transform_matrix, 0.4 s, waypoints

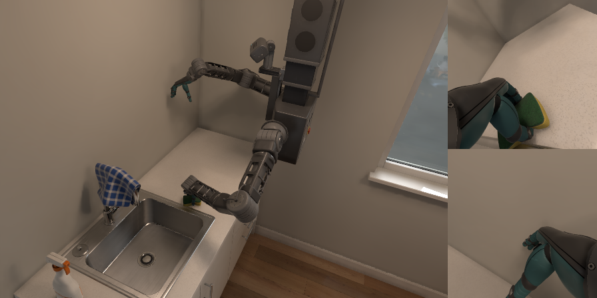R 636 -10 1344, 0 0 -100, 100 0 0, 96, tips 15 -12 123, 21 106 124, 4 106 125, -13 107 122. L 381 310 930, 1 0 -100, -49 87 0, 36, tips 15 -18 124, 20 -68 125, 4 -69 125, -13 -70 123. Base. Camera -184 1363 2060, 30 -78 -55, -91 -40 6
right matrix: 0.000 1.000 0.000 0.636 1.000 0.000 0.000 -0.010 0.000 0.000 -1.000 1.344; gripper: 0.096; thumb: 0.015 -0.012 0.123; index: 0.021 0.106 0.124; middle: 0.004 0.106 0.125; ring: -0.013 0.107 0.122
left matrix: -0.874 -0.486 0.009 0.381 -0.486 0.874 0.004 0.310 -0.010 -0.001 -1.000 0.930; gripper: 0.036; thumb: 0.015 -0.018 0.124; index: 0.020 -0.068 0.125; middle: 0.004 -0.069 0.125; ring: -0.013 -0.070 0.123
base: 0.000 0.000 0.000

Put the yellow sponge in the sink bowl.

left matrix: -0.873 -0.487 0.009 0.380 -0.487 0.873 0.005 0.315 -0.010 0.000 -1.000 0.950; gripper: 0.018; thumb: 0.016 -0.031 0.122; index: 0.021 -0.060 0.123; middle: 0.004 -0.064 0.124; ring: -0.013 -0.065 0.121
